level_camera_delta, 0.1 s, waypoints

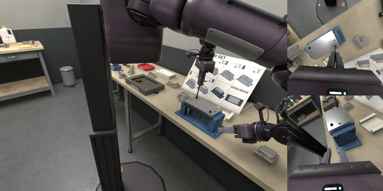R 345 443 484, -50 57 65, 86 28 42, 26. L 289 316 691, 0 100 0, -4 0 100, 5. Base. Camera 510, 0 49 87, 100 -1 0

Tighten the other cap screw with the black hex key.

R500500500500499499500 L500500499500500500499 B500500500
